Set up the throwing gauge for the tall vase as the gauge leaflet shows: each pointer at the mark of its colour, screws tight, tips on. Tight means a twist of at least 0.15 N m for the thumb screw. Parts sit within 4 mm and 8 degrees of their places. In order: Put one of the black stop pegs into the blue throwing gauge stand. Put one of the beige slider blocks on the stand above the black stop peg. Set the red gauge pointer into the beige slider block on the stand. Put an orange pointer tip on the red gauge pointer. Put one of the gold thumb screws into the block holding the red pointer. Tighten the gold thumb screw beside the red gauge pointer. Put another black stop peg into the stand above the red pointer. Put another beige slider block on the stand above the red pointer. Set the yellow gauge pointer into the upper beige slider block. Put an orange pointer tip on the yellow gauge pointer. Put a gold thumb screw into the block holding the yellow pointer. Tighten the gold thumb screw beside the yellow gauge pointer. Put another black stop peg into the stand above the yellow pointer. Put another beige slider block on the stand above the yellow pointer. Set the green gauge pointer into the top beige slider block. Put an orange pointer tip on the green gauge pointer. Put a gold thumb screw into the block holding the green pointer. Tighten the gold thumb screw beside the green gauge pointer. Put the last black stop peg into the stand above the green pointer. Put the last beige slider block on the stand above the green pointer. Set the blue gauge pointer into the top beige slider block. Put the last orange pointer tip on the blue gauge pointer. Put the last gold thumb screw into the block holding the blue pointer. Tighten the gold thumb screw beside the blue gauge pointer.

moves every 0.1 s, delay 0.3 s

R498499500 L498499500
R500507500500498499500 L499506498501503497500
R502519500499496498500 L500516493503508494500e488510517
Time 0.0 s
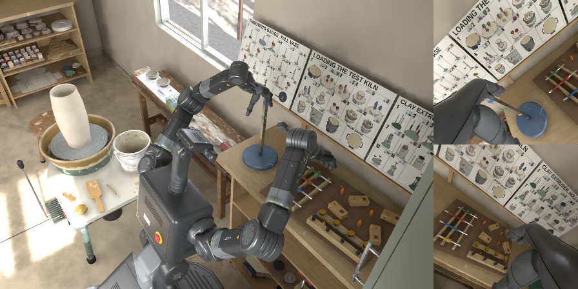C543 R581727471500600500583500555096t515488623i521606624m504606625r487607622l472604602e531721398 L545731562500600500417500444096t515512623i521394624m504394625r487393622l472396602e474734581

R505533500499493496500 L501525490504512491500e480511523
R507542500499491495500 L501528488504513489500e477512524
R508547500499490494500 L501530488503514489500e482519524
R509550500498490494500 L502530488503514489500
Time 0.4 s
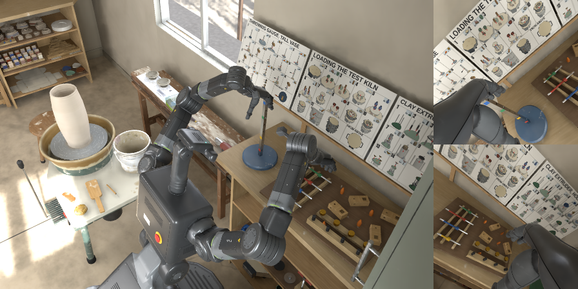C543 R582733471502600499581499559096t515488623i521606624m504606625r487607622l472604602e532722396 L546736560505600503413506451096t515512623i521394624m504394625r487393622l472396602e473736584

R509552500499490494500 L502531489502514489500e493531522
R509551500499490494500 L501529489501514488500e494534521
R508549500500490494500 L501529489501514488500
R508548500500490495500 L500529489501514488500
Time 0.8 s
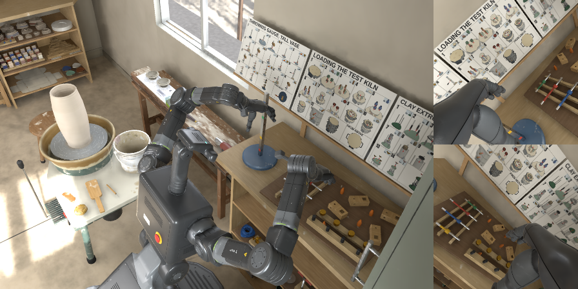C543 R587753471510599498572494570096t515488623i521606624m504606625r487607622l472604602e537733388 L548749555522597505408523469096t515512623i521394624m504394625r487393622l472396602e465743594

R506542500500492496500 L501529489500514489500
R505533500500493496500 L501529490499514489500
R503520500500496497500 L501530490499515488500
R500508500 L501530490499514488500
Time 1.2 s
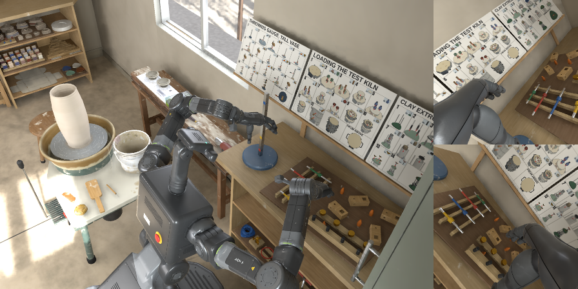C543 R591774471518598499561490579096t515488623i521606624m504606625r487607622l472604602e542746381 L549761551539592501408538488096t515512623i521394624m504394625r487393622l472396602e462757602

L501530490498514488500
L501529490497514489500
L501530490497515489500
R499499500 L502530490497514489500
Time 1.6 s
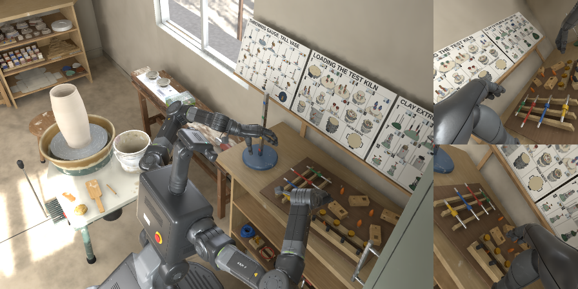C543 R592781471521598500556488582096t515488623i521606624m504606625r487607622l472604602e544753378 L551773546552585490415553506096t515512623i521394624m504394625r487393622l472396602e457772607

L502529491496514489500
L502527491496513490500
L501518494497509493500
L500508497
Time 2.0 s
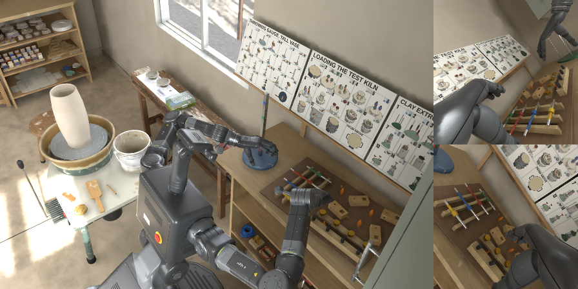C543 R592781471521598500556488582096t515488623i521606624m504606625r487607622l472604602e544753378 L552785541561575475427566520096t515512623i521394624m504394625r487393622l472396602e451787610

hold
hold
hold
hold
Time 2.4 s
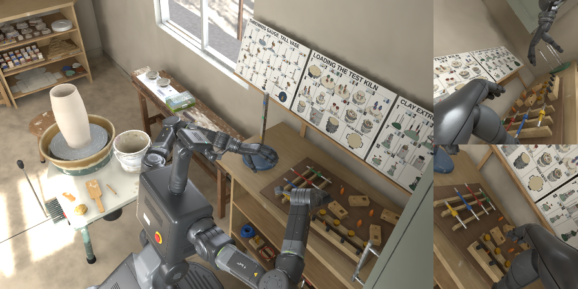C543 R592781470521598500556488582096t515488623i521606624m504606625r487607622l472604602e544753378 L553791538564569466435572525096t515512623i521394624m504394625r487393622l472396602e448796610

R499498500
L498498500
R498498500
R498498500
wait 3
L498499499499500500500
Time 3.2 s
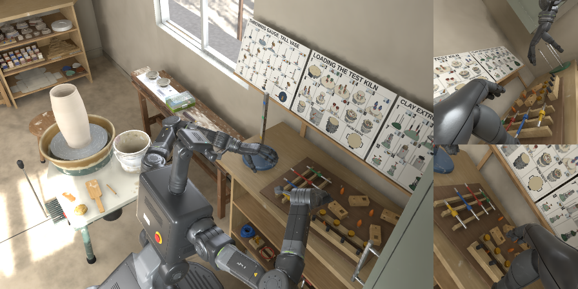C543 R592781470521598500556488582096t515488623i521606624m504606625r487607622l472604602e544753378 L553791538564569466435572524096t515512623i521394624m504394625r487393622l472396602e448795610

L497499498496501502500
L496498495492502504500e499496501
L495497493487502507500e499495501
L493497490483502509500e500497500
L491495488480503511500e500499500
L490494486475503513500e500499500
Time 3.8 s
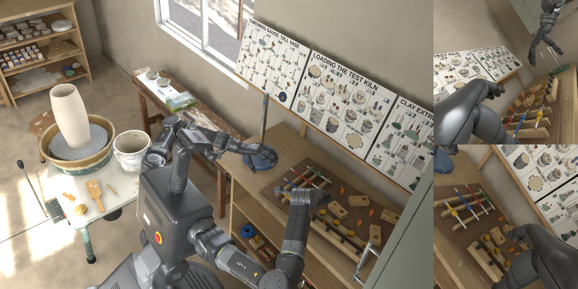C543 R592781470521598500556488582096t515488623i521606624m504606625r487607622l472604602e544753378 L552791537562569462433571521096t515512623i521394624m504394625r487393622l472396602e448795610

L489491485471503516500e500498500
L488489485468504519500e500497500
L488486485465504521500e500497500
L489483487461504524500e500497500
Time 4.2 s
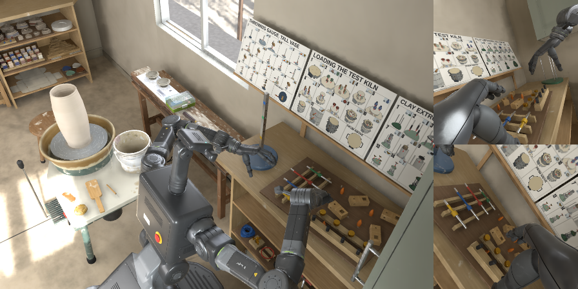C543 R592781470521598500556488582096t515488623i521606624m504606625r487607622l472604602e544753378 L549790532549564441423564505096t515512623i521394624m504394625r487393622l472396602e448794610

L490480488459504526500e500497500
L491478492456504529500e499497501
L493477495454504531500e499496501
L496476499452504534500e499497501
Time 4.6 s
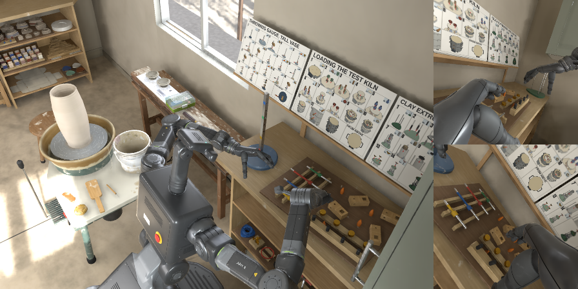C543 R592781470521598500556488582096t515488623i521606624m504606625r487607622l472604602e544753378 L544784525529539413407534484096t515512623i521394624m504394625r487393622l472396602e447793610

L499475503451504535500e500497500
L502477508449504537500
L505480512448504539500
L508484515447504541500
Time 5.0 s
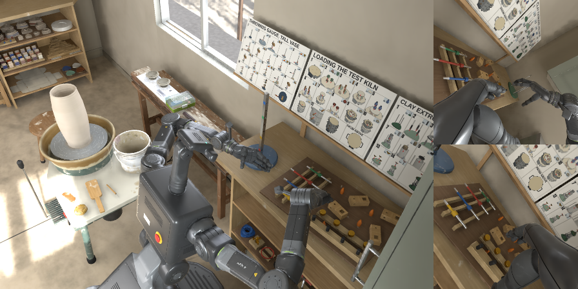C543 R592781470521598500556488582096t515488623i521606624m504606625r487607622l472604602e544753378 L541772522518487402403478485096t515512623i521394624m504394625r487393622l472396602e447792610

L510490517447504541500
L512495518446504541500
L513501518447503541500
L513506518447503541500
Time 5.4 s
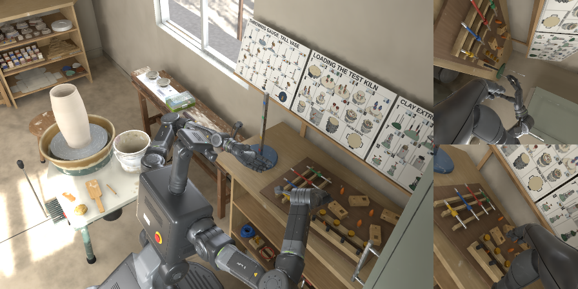C543 R592781470521598500556488582096t515488623i521606624m504606625r487607622l472604602e544753378 L544762527536438431431432525096t515512623i521394624m504394625r487393622l472396602e447791610

L511511517447503541500
L509516515447503540500
L507518512449502538500
L505520509450501537500
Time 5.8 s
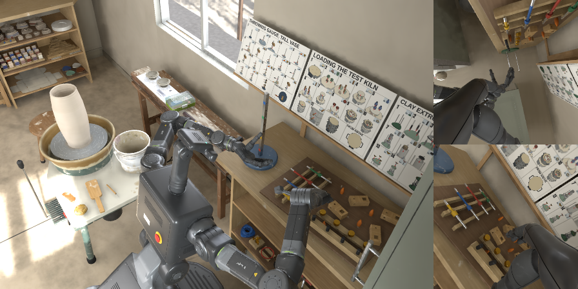C543 R592781470521598500556488582096t515488623i521606624m504606625r487607622l472604602e544753378 L551763537575437479474443578096t515512623i521394624m504394625r487393622l472396602e446788611

L503521506452500536500
L500521503454500535500
L498520501456499533500
L496519499459498531500
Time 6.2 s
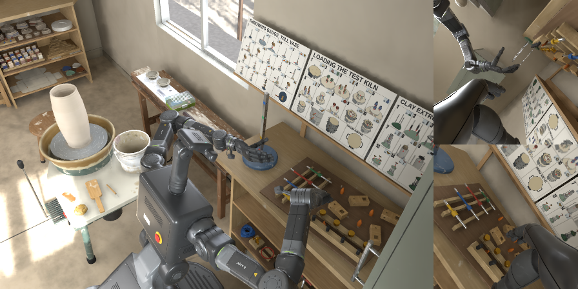C543 R592781470521598500556488582096t515488623i521606624m504606625r487607622l472604602e544753378 L556772543598484508493504600096t515512623i521394624m504394625r487393622l472396602e446788611

L495517497463498528500e499497500
L494515497466497526500e499496500
L494513497469497523500e499497500
L494511496472497521500e500498500
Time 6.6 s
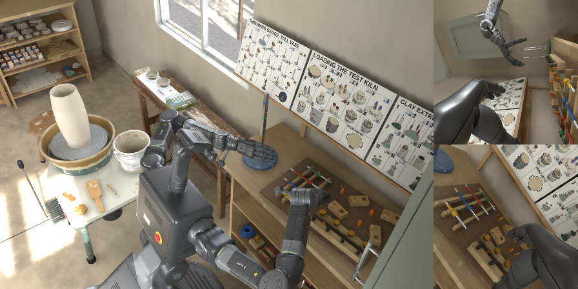C543 R592781470521598500556488582096t515488623i521606624m504606625r487607622l472604602e544753378 L556783544593537502476555580096t515512623i521394624m504394625r487393622l472396602e445787611

L494508496476497518500e500497500
L494506496480497516500e500498500
L495505497484498513500e499499500
L496503497488498510500e500499500
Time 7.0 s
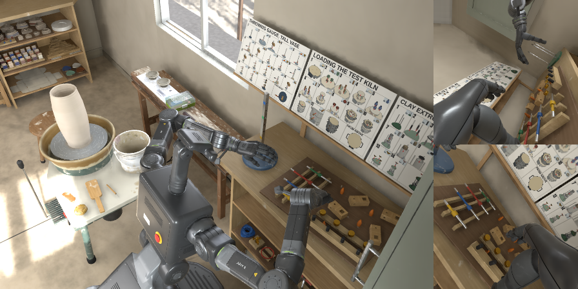C543 R592781470521598500556488582096t515488623i521606624m504606625r487607622l472604602e544753378 L553790541575563482451572549096t515512623i521394624m504394625r487393622l472396602e445786611

L496503498491499507500e500499500
L497501499495499504500e500499500
hold
hold
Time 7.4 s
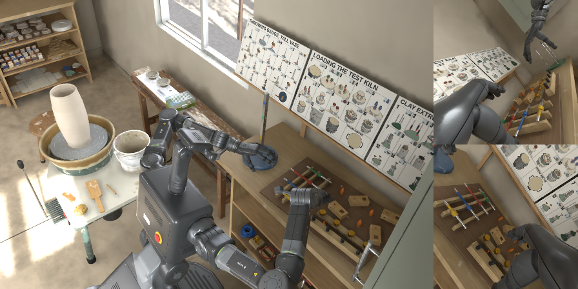C543 R592781470521598500556488582096t515488623i521606624m504606625r487607622l472604602e544753378 L551793540563571468435570529096t515512623i521394624m504394625r487393622l472396602e445785611

hold
hold
hold
L499499500
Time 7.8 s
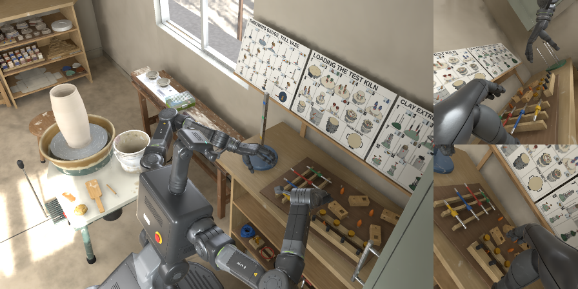C543 R592781470521598500556488582096t515488623i521606624m504606625r487607622l472604602e544753378 L551793539560572466432569525096t515512623i521394624m504394625r487393622l472396602e445785611

R499498498
R500498496
R501498494500502500500
R502498492501503500500e496503496
R502498491501503500500e494503493
R502499489501503500500e494504493
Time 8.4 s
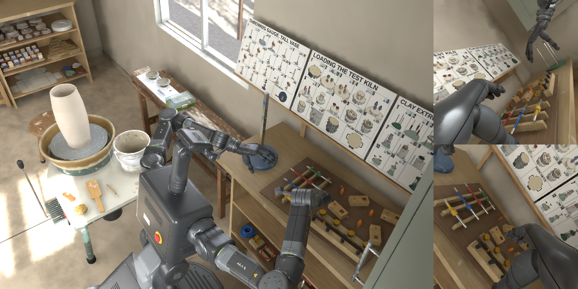C543 R593781469521598500557488582096t515488623i521606624m504606625r487607622l472604602e544754378 L551793539561572466432569526096t515512623i521394624m504394625r487393622l472396602e445785611

R502498488501503500500e494504493
R502499487502504500500e494507492
R503499486502504501500e494508492
R503500485502504501500e493508492
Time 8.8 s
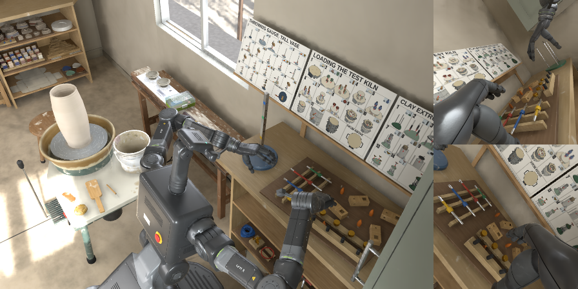C543 R594781465521598501560487579096t515488623i521606624m504606625r487607622l472604602e542756375 L551793539561572466432569526096t515512623i521394624m504394625r487393622l472396602e445785611

R502501486502504501500e493510491
R502501486503504501500e494512492
R501502487503504502500e495513492
R501503488503503502500e496514493
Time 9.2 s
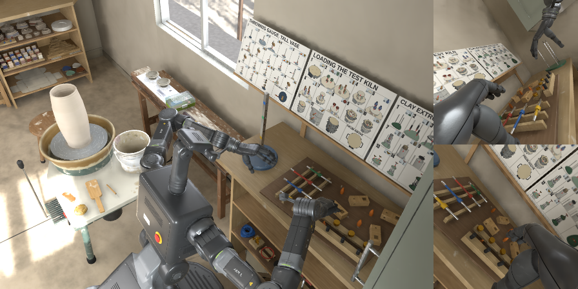C543 R595781459520598503565485575096t515488623i521606624m504606625r487607622l472604602e539759372 L551794539560572466432569526096t515512623i521394624m504394625r487393622l472396602e445785611

R501504490503503502500e497514494
R500505492503502502500e498515495
R500505494503502502500e499514496
R499505496503501502500e501516497
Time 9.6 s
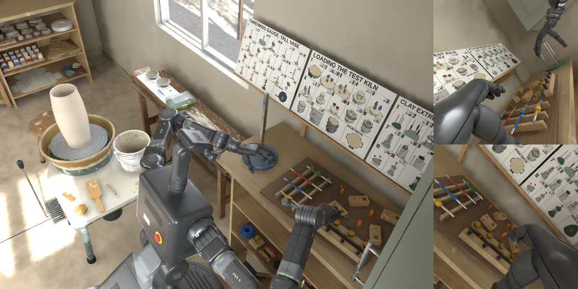C543 R596783454517598507569483571096t515488623i521606624m504606625r487607622l472604602e537765369 L551793539561572466432569526096t515512623i521394624m504394625r487393622l472396602e445785611

R499505499503500502500e503518498
R498505502503499502500e505518500
R498505504503499502500e506515502
R497503507502498502500e508514503
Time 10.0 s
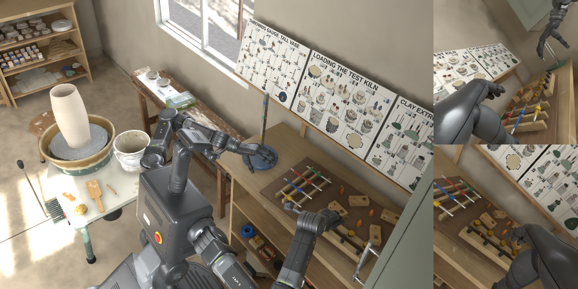C543 R597785452514598512571482568096t515488623i521606624m504606625r487607622l472604602e537771367 L551793539561572466432569526096t515512623i521394624m504394625r487393622l472396602e445785611

R497503509502497502500e509511504
R497502511501497501500e510510505
R496501512501497501500e511508506
R495500513500496500500
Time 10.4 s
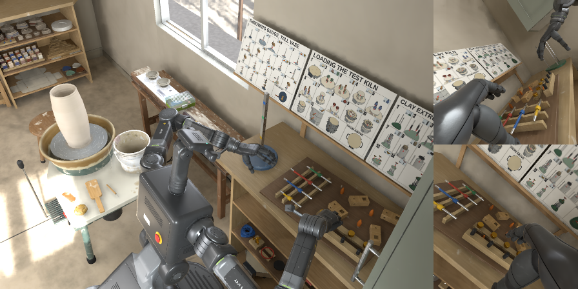C543 R596787454512598515570481569096t515488623i521606624m504606625r487607622l472604602e539777368 L551793539560572466432569526096t515512623i521394624m504394625r487393622l472396602e445785611

R495498513499496500500
R495497514499496499500e513504509
R495497514499496499500e513502509
R495496513498496498500e508493507 Le500499500
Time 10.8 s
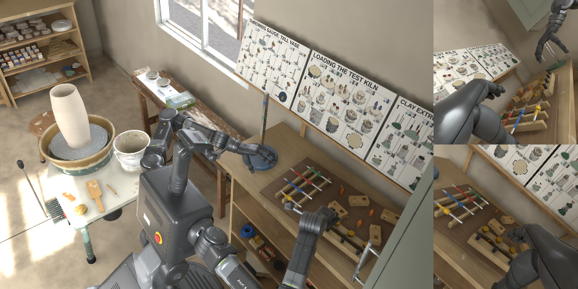C543 R595788459509598517566481572096t515488623i521606624m504606625r487607622l472604602e544781371 L551793539560572466432569526096t515512623i521394624m504394625r487393622l472396602e445785611

R495496512497497498500e509492507
R495493513497497497500e508489508 Le500500501
R495493512496497497500e509490508
R495494509496497497500e507490507 Le500500501
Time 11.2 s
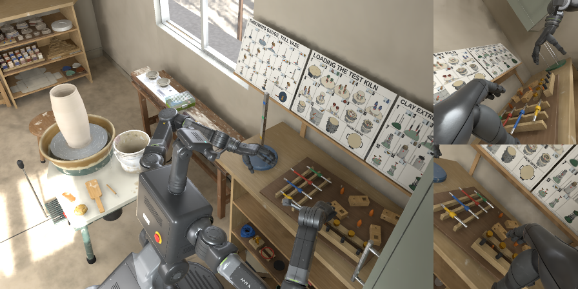C543 R594788464510598515563482576096t515488623i521606624m504606625r487607622l472604602e548782374 L551793539560572466432569526096t515512623i521394624m504394625r487393622l472396602e444785611

R496494507496498498500e505490507
R496493506497499497500e504491507
R497493505497499497500e502490505
R497494503496499497500e502490504
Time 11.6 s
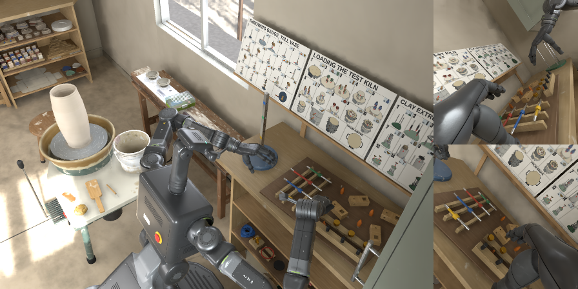C543 R593786469513599510559484579096t515488623i521606624m504606625r487607622l472604602e551778377 L551794539560572466432569526096t515512623i521394624m504394625r487393622l472396602e445784611

R498494503496499497500e502490504
R498494502497500498500e501489504
R498494501497500498500e500490502
R498495500498500498500
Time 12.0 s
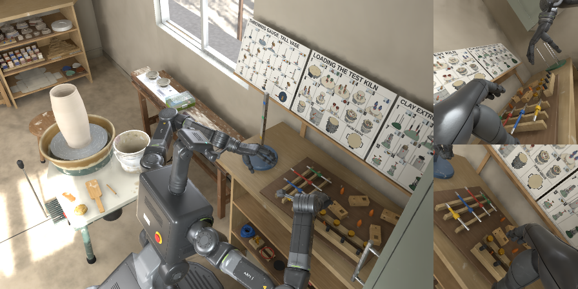C543 R592784470516598506557486581096t515488623i521606624m504606625r487607622l472604602e553774379 L551793539561572466432569526096t515512623i521394624m504394625r487393622l472396602e445784611

R498496500498500498500
hold
R499497501499500499500
R499497500499500499500e499496500
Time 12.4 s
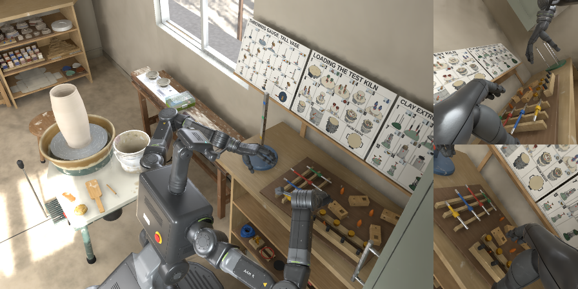C543 R592782470519598502556487582096t515488623i521606624m504606625r487607622l472604602e553770380 L551793539561572466432569526096t515512623i521394624m504394625r487393622l472396602e444784611

Re499495501
hold
hold
hold
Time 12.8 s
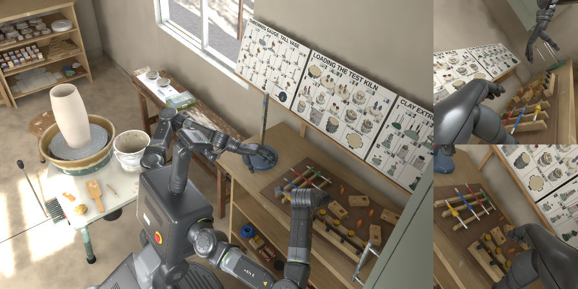C543 R592781470520598500556488582096t515488623i521606624m504606625r487607622l472604602e553769381 L551794539560572466432569526096t515512623i521394624m504394625r487393622l472396602e445784611

hold
Lr500502500
Li501500500m501500500r500520501l501508504
Li502500500r501552487l503537506
Li502500500m502500500r502561457l507561486
Lr502540448l506552460
Lr502512463l504525456
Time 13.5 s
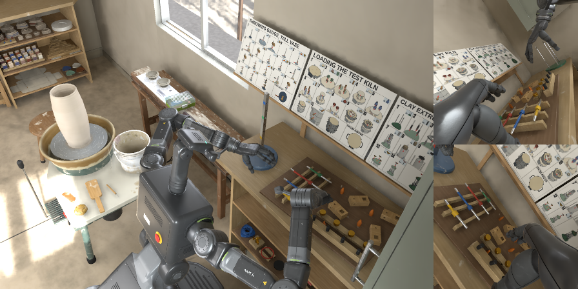C543 R592781470520598500556488582096t515488623i521606624m504606625r487607622l472604602e553768381 L551793539561572466432569526096t515512623i521394624m504394625r487400622l472398603e445784611

Lr501501488l500503472
Lr500500498l500500492
R499500502 Lr500500498l501500498
R503505509497499499500 Lr500499497l501500498
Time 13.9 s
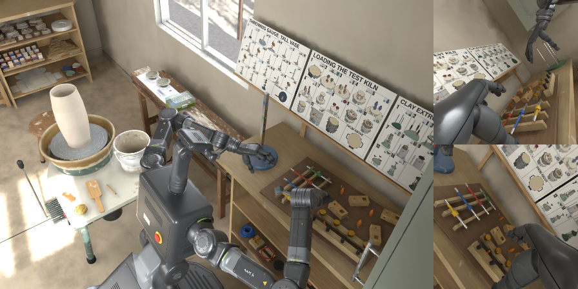C543 R592781470520598500556488582096t515488623i521606624m504606625r487607622l472604602e553768381 L551793539561572466432569526096t515512623i523394624m506394625r490460570l479462566e445784611

R508512519494498499500 Lr500500498l500499498
R513519529491497499500 Lr500500499
R515523534489497499500 Lr500500499
R515524536488497499500
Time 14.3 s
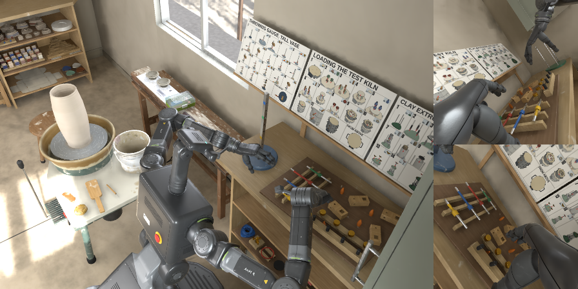C543 R593783473521598498556490583096t515488623i521606624m504606625r487607622l472604602e554768382 L551793539561572466432569526096t515512623i523394624m506394625r490460567l479462560e445784611

R515523534489496498500e518483540
R512519529491496498500
R509514521494497498500
R504507511497499499500
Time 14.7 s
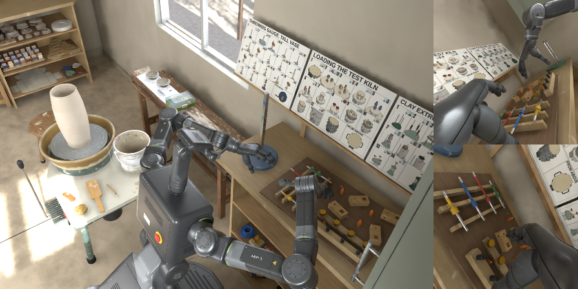C543 R599791484521597485552501585096t515488623i521606624m504606625r487607622l472604602e562761395 L551794539560572466432569526096t515512623i523394624m506394625r490460566l479461560e445784611

L499499499
R499499500
hold
hold
